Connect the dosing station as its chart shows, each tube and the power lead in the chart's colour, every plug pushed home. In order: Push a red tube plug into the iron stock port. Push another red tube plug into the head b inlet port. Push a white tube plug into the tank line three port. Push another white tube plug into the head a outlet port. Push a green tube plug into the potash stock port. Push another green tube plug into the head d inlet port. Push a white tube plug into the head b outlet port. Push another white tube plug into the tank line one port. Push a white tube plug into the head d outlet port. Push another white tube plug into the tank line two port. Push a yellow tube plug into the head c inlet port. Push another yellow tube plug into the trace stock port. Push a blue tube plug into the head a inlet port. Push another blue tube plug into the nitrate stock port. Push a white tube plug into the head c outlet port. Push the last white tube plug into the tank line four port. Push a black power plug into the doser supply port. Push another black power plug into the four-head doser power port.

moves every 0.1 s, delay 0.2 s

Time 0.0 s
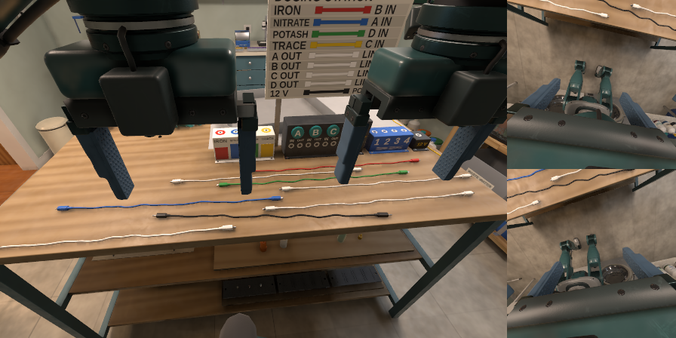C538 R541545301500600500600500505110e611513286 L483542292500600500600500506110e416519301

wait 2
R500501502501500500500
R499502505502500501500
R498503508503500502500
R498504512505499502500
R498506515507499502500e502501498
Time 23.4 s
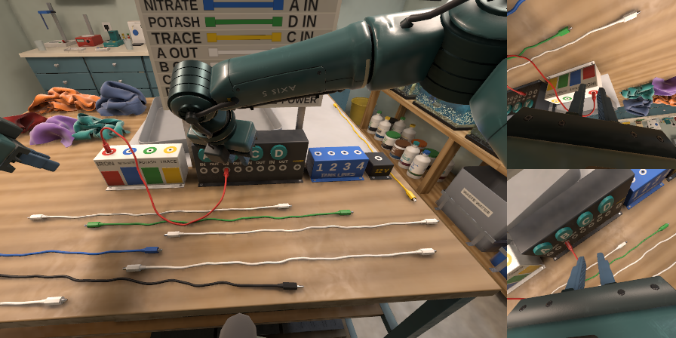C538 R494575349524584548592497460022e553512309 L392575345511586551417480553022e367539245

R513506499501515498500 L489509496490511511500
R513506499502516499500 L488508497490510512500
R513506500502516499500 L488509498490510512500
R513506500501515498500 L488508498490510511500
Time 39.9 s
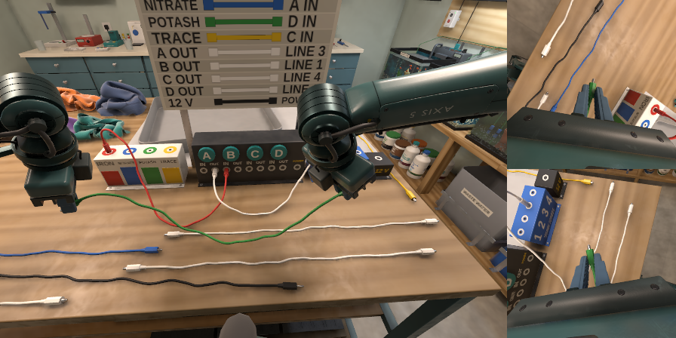C538 R544579330541586529557500418012e593512300 L416579323473595515457474586012e374529265

R485492504500486500500 L509489509510491488500
R485495506500486500500 L508490513510491488500
R484498509500485500500 L507491517510490488500
R484500512500486500500 L507492520510490488500
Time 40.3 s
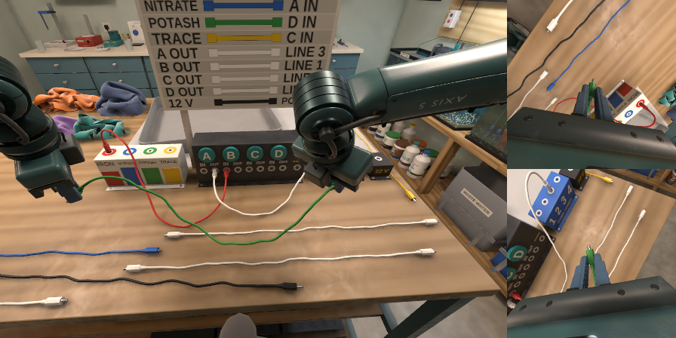C538 R537575332534586537574500433012e591510300 L420574327488596526439472575012e372530261

R484503515500486500500 L507493524510491488500
R483506517500485501500 L506495528511491488500
R482509519500485501500 L506496531511490488500
R481510522500486500500 L505497534510490488500
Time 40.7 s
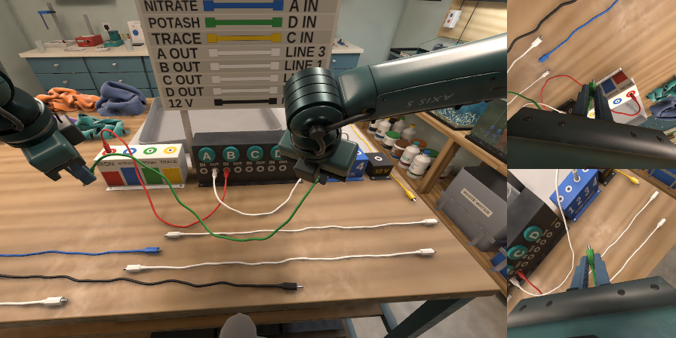C538 R531576337526586543586500448012e589512302 L422571335499593538426474562012e372531261

R482512524500486500500 L505499536510491489500
R482514524500485501500 L505500536511491489500e504502509
R483516524500485501500 L505501537511491488500e504502509
R484517525500486500500 L505502538511490488500e505503511
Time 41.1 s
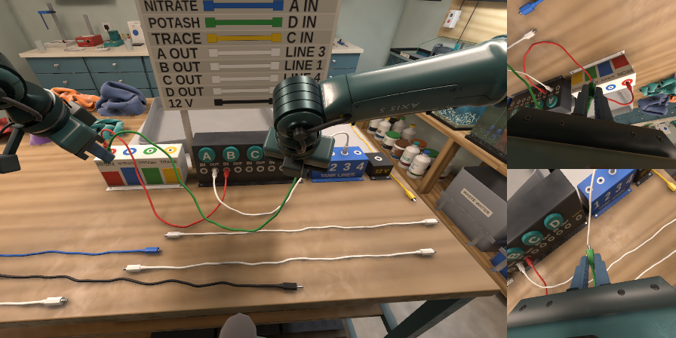C538 R523581347516587547595500469012e585516305 L425570351508585552414480546012e373533264

R486521525501486500500 L505506538510490488500
R487525524501486500500e493514507 L505509538510491489500
R491527521500488501500 L505514534509492491500
R495527518500490501500 L505518529507493492500
